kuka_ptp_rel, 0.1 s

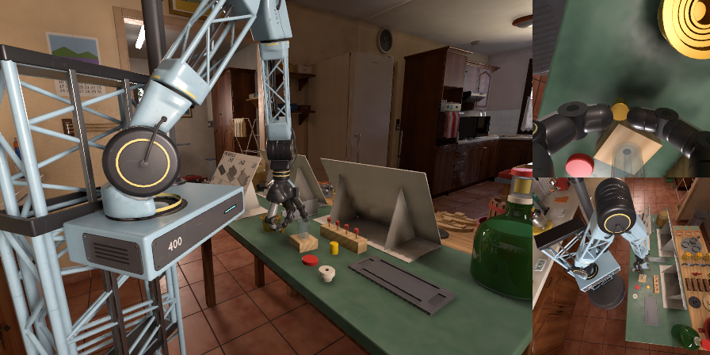R joints -49 30 20 137 -35 18 27, 231 400 854, 1 0 -100, 28 96 0, 13, tips 0 -20 158, 30 113 167, 0 16 160, -30 111 167. Torso joints 505. Base. Camera 492 -394 1210, -36 91 -21, 93 36 -3

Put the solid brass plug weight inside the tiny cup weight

GRIP(0.0)
SET_middle({middle_x 0.0, middle_y -1.0, middle_z 0.0})
SET_ring({ring_x 0.0, ring_y -1.1, ring_z 0.7})
